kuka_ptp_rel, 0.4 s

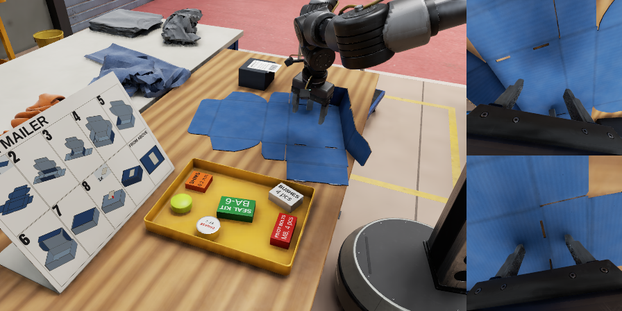R joints 77 14 -118 83 -57 -9 -24, 494 -146 23, -1 0 -100, 6 -100 0, 80. L joints 69 12 -94 83 -69 -16 40, 496 41 75, 1 -17 -98, 89 -45 9, 80. Torso joints 874. Base. Camera 526 1025 635, 16 -78 -60, -98 -20 0

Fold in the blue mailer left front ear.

R: PTP_REL {A1 -1.29, A2 -0.84, A3 -0.50, A4 -2.87, A5 1.27, A6 0.23, A7 -1.63}
L: PTP_REL {A1 9.28, A2 2.09, A3 -11.55, A4 18.01, A5 0.03, A6 -0.68, A7 -15.18}
